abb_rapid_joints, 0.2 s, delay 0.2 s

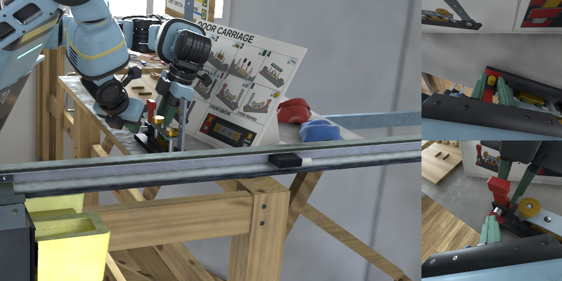R joints 158 5 -141 128 -20 -19 -34, 401 63 36, 24 70 -67, 95 -33 0, 0. L joints 114 25 -83 92 105 -103 -81, 462 99 42, -31 0 -95, 48 -86 -16, 26. Torso joints 412. Base. Camera 674 -1553 555, -5 95 -31, 99 8 8
T_ROB_R: MoveAbsJ [158.4,4.9,-141.0,127.6,-19.8,-19.1,-33.6], vmax, fine, tool0;
T_ROB_R: g_MoveTo 0.0;
T_ROB_L: MoveAbsJ [113.7,25.1,-83.2,91.6,105.0,-102.9,-80.8], vmax, fine, tool0;
T_ROB_L: g_MoveTo 25.7;
Set_torso [412.0];
Set_base [0.0,0.0,0.0];

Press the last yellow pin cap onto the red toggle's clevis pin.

T_ROB_R: MoveAbsJ [164.2,11.5,-140.8,132.9,-15.8,-14.1,-38.6], vmax, fine, tool0;
T_ROB_R: g_MoveTo 0.2;
T_ROB_L: MoveAbsJ [121.5,29.0,-83.5,93.4,110.1,-102.6,-80.4], vmax, fine, tool0;
Set_base [0.0,-0.1,0.0];
